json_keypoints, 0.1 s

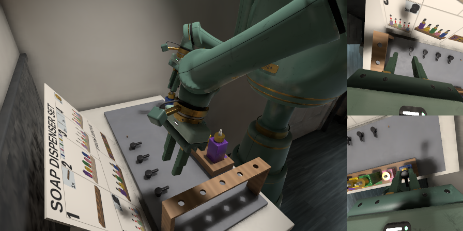R 333 -257 166, 35 -1 -94, -2 -100 0, 20. L 525 96 162, 26 1 -97, 0 -100 -1, 38. Base. Camera 687 368 493, -42 -73 -54, -88 48 4
{"right": {"points": [290.4, -255.9, 278.1, 333.0, -237.0, 165.7, 332.3, -276.9, 165.8]}, "left": {"points": [494.6, 95.6, 278.5, 525.4, 67.3, 162.3, 525.3, 125.3, 162.6]}, "base": [0.0, 0.0, 0.000]}

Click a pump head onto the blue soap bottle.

{"right": {"points": [292.3, -257.0, 277.2, 333.5, -247.9, 164.4, 333.2, -267.9, 164.5]}, "left": {"points": [495.7, 95.0, 278.3, 526.4, 66.8, 162.0, 526.3, 124.9, 162.4]}, "base": [0.2, 0.2, 0.000]}
